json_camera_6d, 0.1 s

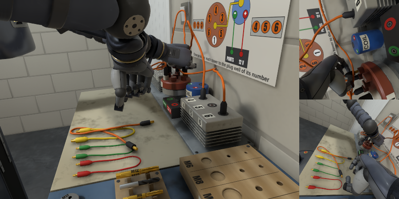R -58 15 446, -11 91 39, 13 -38 92, 12, tips 17 28 106, 17 66 108, 7 43 74, -10 40 66, -21 39 60. L 134 -122 761, 37 15 92, -92 -9 38, 4, tips 17 -33 108, 19 -57 110, 7 -45 63, -10 -43 56, -22 -42 51. Base. Camera 321, -6 -93 -37
{"right": {"position": [-0.058, 0.015, 0.446], "rotation": [-0.985, -0.154, 0.080, 0.133, -0.375, 0.917], "gripper": 0.012, "thumb": [0.017, 0.028, 0.106], "index": [0.017, 0.066, 0.108], "middle": [0.007, 0.043, 0.074], "ring": [-0.010, 0.040, 0.066], "little": [-0.021, 0.039, 0.060]}, "left": {"position": [0.134, -0.122, 0.761], "rotation": [-0.139, 0.985, -0.103, -0.919, -0.089, 0.383], "gripper": 0.004, "thumb": [0.017, -0.033, 0.108], "index": [0.019, -0.057, 0.110], "middle": [0.007, -0.045, 0.063], "ring": [-0.010, -0.043, 0.056], "little": [-0.022, -0.042, 0.051]}, "base": [0.000, 0.000, 0.000]}

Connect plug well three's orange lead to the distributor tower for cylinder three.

{"right": {"position": [-0.058, 0.015, 0.446], "rotation": [-0.985, -0.154, 0.080, 0.133, -0.375, 0.917], "gripper": 0.012, "thumb": [0.017, 0.028, 0.106], "index": [0.017, 0.066, 0.108], "middle": [0.007, 0.044, 0.074], "ring": [-0.010, 0.040, 0.067], "little": [-0.021, 0.039, 0.060]}, "left": {"position": [0.135, -0.116, 0.763], "rotation": [-0.138, 0.985, -0.103, -0.919, -0.089, 0.384], "gripper": 0.000, "thumb": [0.020, -0.059, 0.090], "index": [0.024, -0.033, 0.091], "middle": [0.007, -0.044, 0.062], "ring": [-0.010, -0.044, 0.056], "little": [-0.022, -0.042, 0.051]}, "base": [0.000, 0.000, 0.000]}
